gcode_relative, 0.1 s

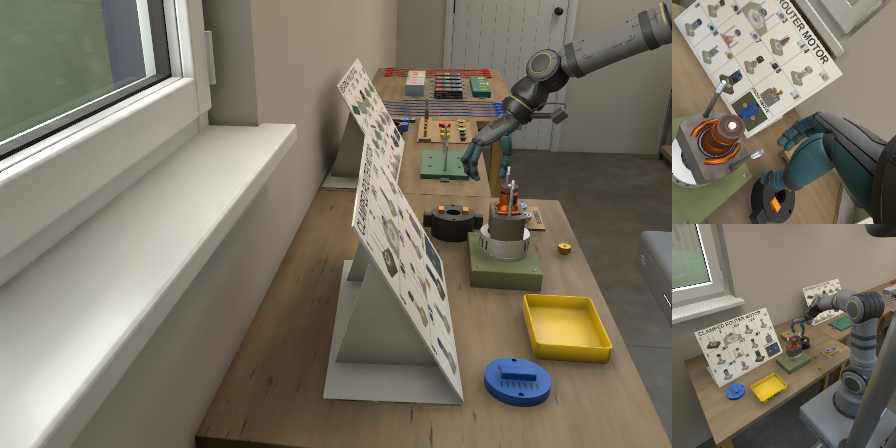R 481 -56 171, 0 0 -100, 94 35 0, 40, tips 13 11 104, 17 63 105, 4 65 105. Base. Camera 572 1120 575, 16 -90 -40, -99 -17 -1

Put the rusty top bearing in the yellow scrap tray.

G91 G1 X-8.0 Y13.2 Z3.6 A0.0 B0.2 C-3.1 S41.9
